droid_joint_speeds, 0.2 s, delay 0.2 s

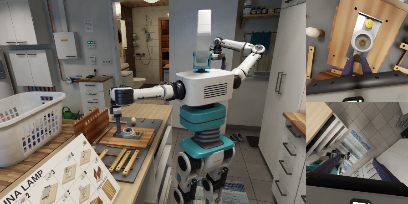R joints -7 122 33 104 -52 102 -150, 350 -369 319, 0 0 -100, 0 -100 0, 128. L joints 67 114 -77 122 -86 78 88, 246 507 62, 0 0 -100, -98 19 0, 26. Torso joints 408. Base. Camera -895 761 647, 86 -38 -33, -42 -91 -3

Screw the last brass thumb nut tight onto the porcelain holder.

[0.01, 0.01, 0.01, -0.01, 0.01, 0.01, 0.00, 0.00, 0.00, 0.01, 0.02, 0.00, 0.02, 0.01, -2.18, 0.88, -0.007, 0.000, 0.000, 0.00]
